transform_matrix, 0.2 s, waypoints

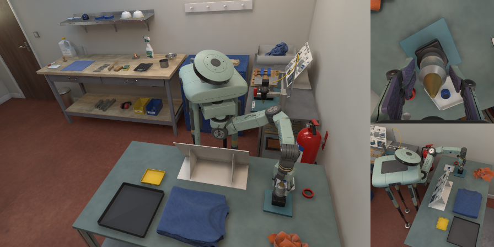R 730 169 976, -1 0 -100, -82 -57 1, 58. Base. Camera 1417 -319 1977, -80 6 -59, 15 98 -11
matrix: 0.570 -0.821 -0.007 0.730 -0.821 -0.570 -0.002 0.169 -0.002 0.006 -1.000 0.976; gripper: 0.058
base: 0.000 0.000 0.000

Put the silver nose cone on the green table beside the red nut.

matrix: 0.571 -0.821 -0.006 0.730 -0.821 -0.571 -0.002 0.169 -0.002 0.006 -1.000 0.977; gripper: 0.026
